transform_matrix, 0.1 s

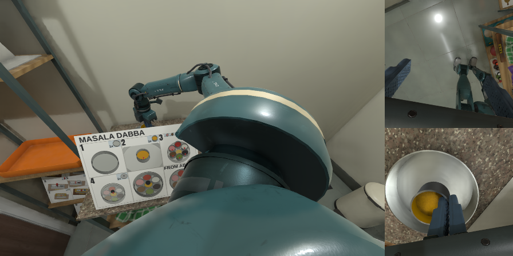R 481 -457 954, 0 0 -100, -98 21 0, 4. L 440 331 1262, 0 0 -100, 0 -100 0, 110. Base. Head -66 43. Camera 64 -75 1440, 30 -67 -68, -91 -41 0
right matrix: -0.215 -0.977 0.002 0.481 -0.977 0.215 0.000 -0.457 0.000 -0.002 -1.000 0.954; gripper: 0.004
left matrix: 1.000 0.002 -0.001 0.440 0.002 -1.000 -0.001 0.331 -0.001 0.001 -1.000 1.262; gripper: 0.110
base: 0.000 0.000 0.000
head: -1.152 0.749

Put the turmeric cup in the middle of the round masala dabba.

right matrix: -0.215 -0.977 0.004 0.480 -0.977 0.215 0.001 -0.458 -0.002 -0.004 -1.000 0.955; gripper: 0.000
left matrix: 1.000 0.002 0.001 0.439 0.002 -1.000 0.000 0.330 0.001 0.000 -1.000 1.263
base: 0.018 0.013 -0.001
head: -1.149 0.750
